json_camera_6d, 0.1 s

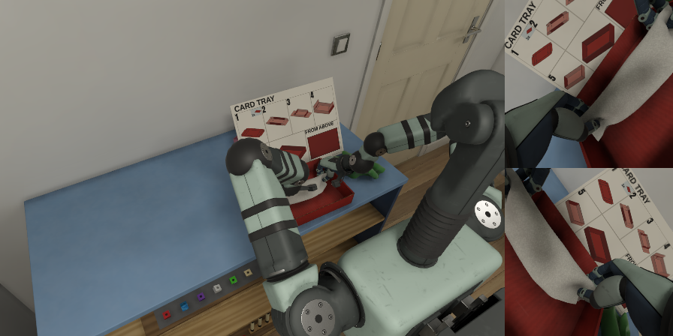R 248 36 1168, -6 64 76, -55 -66 51, 2, tips 14 35 103, 18 50 106, 4 50 105, -11 44 102. L 74 99 1101, 0 71 71, 37 66 -66, 2, tips 13 -36 102, 16 -51 105, 3 -50 104, -10 -47 103. Base. Camera 911, 0 -71 -71
{"right": {"position": [0.248, 0.036, 1.168], "rotation": [-0.832, 0.392, -0.392, -0.552, -0.659, 0.512], "gripper": 0.002, "thumb": [0.014, 0.035, 0.103], "index": [0.018, 0.050, 0.106], "middle": [0.004, 0.050, 0.105], "ring": [-0.011, 0.044, 0.102]}, "left": {"position": [0.074, 0.099, 1.101], "rotation": [0.930, -0.259, 0.261, 0.368, 0.658, -0.657], "gripper": 0.002, "thumb": [0.013, -0.036, 0.102], "index": [0.016, -0.051, 0.105], "middle": [0.003, -0.050, 0.104], "ring": [-0.010, -0.047, 0.103]}, "base": [0.000, 0.000, 0.000]}

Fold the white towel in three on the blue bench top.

{"right": {"position": [0.248, 0.036, 1.168], "rotation": [-0.832, 0.392, -0.392, -0.552, -0.659, 0.511], "gripper": 0.000, "thumb": [0.014, 0.042, 0.100], "index": [0.017, 0.043, 0.103], "middle": [0.004, 0.047, 0.103], "ring": [-0.011, 0.045, 0.102]}, "left": {"position": [0.074, 0.099, 1.101], "rotation": [0.930, -0.259, 0.261, 0.368, 0.658, -0.656], "gripper": 0.001, "thumb": [0.014, -0.047, 0.097], "index": [0.017, -0.042, 0.102], "middle": [0.004, -0.046, 0.103], "ring": [-0.010, -0.047, 0.103]}, "base": [0.000, 0.000, 0.000]}
